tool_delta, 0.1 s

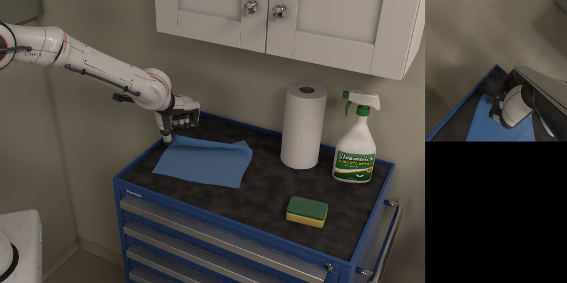R -114 781 1260, 5 99 10, 35 -11 93, 0, tips 25 56 154, 27 74 156, 9 64 89, -15 61 79, -31 60 72. Camera 1791, 0 53 85, 100 0 0

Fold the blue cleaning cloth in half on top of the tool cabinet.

R502465506499500499500t502520489i504481489m500500500r500500500l501500500
